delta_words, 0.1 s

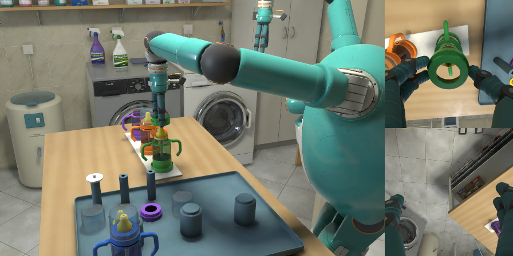R 278 243 1470, 0 100 0, -35 0 -94, 126, tips 0 -75 146, 12 74 147, -12 74 147. L -100 398 1074, 1 100 -1, 18 -1 -98, 52, tips 0 35 145, 12 -35 147, -12 -34 147. Base. Camera 580, 0 37 93, 100 0 0

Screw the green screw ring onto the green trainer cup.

L left 1 down 12 near 1 close 15t500477494i500519496m500518496 B500500500
